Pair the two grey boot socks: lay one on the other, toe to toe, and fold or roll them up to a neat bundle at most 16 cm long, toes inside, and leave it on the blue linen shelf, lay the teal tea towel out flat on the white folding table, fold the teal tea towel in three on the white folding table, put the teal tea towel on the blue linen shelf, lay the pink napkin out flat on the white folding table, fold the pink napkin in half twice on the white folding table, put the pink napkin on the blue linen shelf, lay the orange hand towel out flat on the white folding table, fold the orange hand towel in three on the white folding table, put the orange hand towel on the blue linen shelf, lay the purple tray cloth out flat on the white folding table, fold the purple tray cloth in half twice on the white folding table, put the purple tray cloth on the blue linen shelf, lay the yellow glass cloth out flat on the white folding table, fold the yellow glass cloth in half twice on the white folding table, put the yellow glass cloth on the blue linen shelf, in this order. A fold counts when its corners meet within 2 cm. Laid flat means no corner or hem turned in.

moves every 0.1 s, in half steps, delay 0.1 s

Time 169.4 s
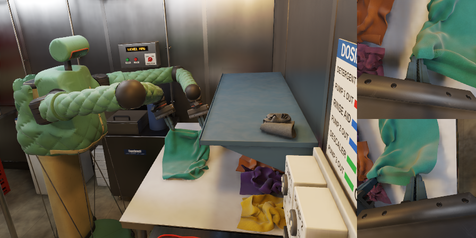C520 R480649628535589473410540517003e445565524 L524650619522592469406529518003e487595759

R506548561498502514500 L510550556497502510500
R508548562499502517500 L513548556498504512500e479526537
R508548562500504518500 L513544556498504512500
R508542562501504517500 L511540554498504512500
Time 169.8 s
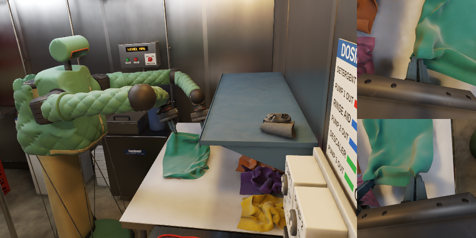C520 R483660641526592470407532518003e453574538 L526661630514593467405522520003e482601769

R505536559501504517500 L510538553500504513500
R508534559503504518500 L511534554498506514500
R509534557504504517500 L513532553498506514500
R508534562506506518500 L516530553498506514500e489516517
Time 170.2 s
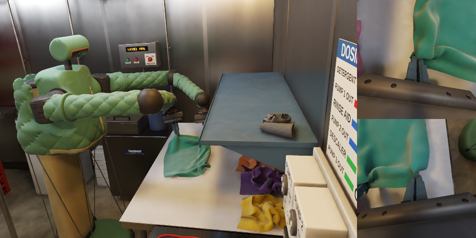C520 R486669653513594469405521522003e459582551 L529670642503594465404512524003e477605776

R509530560504506520500 L514528549498506514500
R507522548504504517500 L509520539498506512500
R504512532504504511500 L507510529499504507500
R499506517503502505500 L503502515
